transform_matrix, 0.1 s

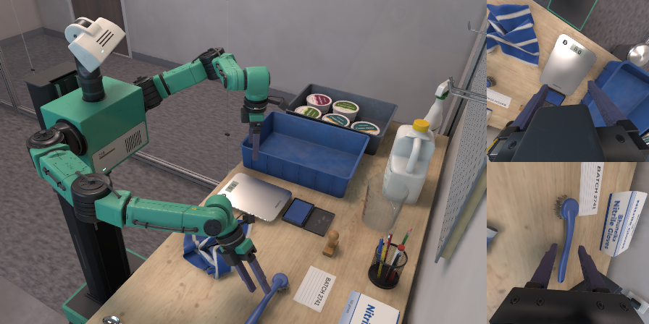R 695 -146 962, 57 -7 -82, 82 -10 57, 42. L 489 199 1110, 0 0 -100, -57 82 0, 80. Camera 936 -700 1807, -38 71 -60, 87 49 3
right matrix: 0.121 0.815 0.566 0.695 0.993 -0.100 -0.069 -0.146 0.000 0.570 -0.821 0.962; gripper: 0.042
left matrix: -0.818 -0.575 0.000 0.489 -0.575 0.818 -0.002 0.199 0.001 -0.001 -1.000 1.110; gripper: 0.080

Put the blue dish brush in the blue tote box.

right matrix: 0.122 0.812 0.571 0.710 0.993 -0.101 -0.068 -0.149 0.003 0.575 -0.818 0.936; gripper: 0.034
left matrix: -0.818 -0.575 -0.001 0.490 -0.575 0.818 -0.002 0.200 0.002 -0.001 -1.000 1.109
